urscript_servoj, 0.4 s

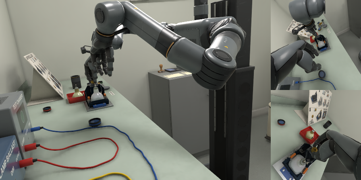R joints 99 54 -91 110 80 -103 142, 575 -140 121, 1 1 -100, 37 -93 -1, 16, tips 16 30 123, 25 64 124, 6 62 123, -14 43 56. L joints 52 54 -22 114 92 -87 -11, 535 111 193, 0 0 -100, -31 95 0, 31, tips 16 -23 124, 26 -70 125, 6 -71 125, -13 -41 66. Torso joints 579. Base. Camera 637 889 322, -25 -93 -26, -95 28 -10
servoj([1.7260, 0.9425, -1.5943, 1.9197, 1.3975, -1.8030, 2.4729]) # right
rq_move(212) # right
set_thumb([0.016, 0.030, 0.123]) # right
set_index([0.025, 0.064, 0.124]) # right
set_middle([0.006, 0.062, 0.123]) # right
set_ring([-0.014, 0.043, 0.056]) # right
servoj([0.9024, 0.9453, -0.3833, 1.9861, 1.6134, -1.5246, -0.1913]) # left
rq_move(174) # left
set_thumb([0.016, -0.023, 0.124]) # left
set_index([0.026, -0.070, 0.125]) # left
set_middle([0.006, -0.071, 0.125]) # left
set_ring([-0.013, -0.041, 0.066]) # left
set_torso([0.579])
set_base([0.000, 0.000, 0.0000])

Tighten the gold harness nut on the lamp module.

servoj([1.7667, 0.9157, -1.6357, 1.8833, 1.4570, -1.8066, 2.5158]) # right
rq_move(199) # right
set_thumb([0.016, 0.027, 0.123]) # right
set_index([0.025, 0.066, 0.124]) # right
set_middle([0.006, 0.066, 0.124]) # right
set_ring([-0.013, 0.043, 0.056]) # right
servoj([0.9006, 0.9451, -0.3828, 1.9851, 1.6135, -1.5235, -0.1931]) # left
set_thumb([0.016, -0.024, 0.124]) # left
set_middle([0.006, -0.071, 0.124]) # left
set_base([0.000, 0.000, 0.0001])
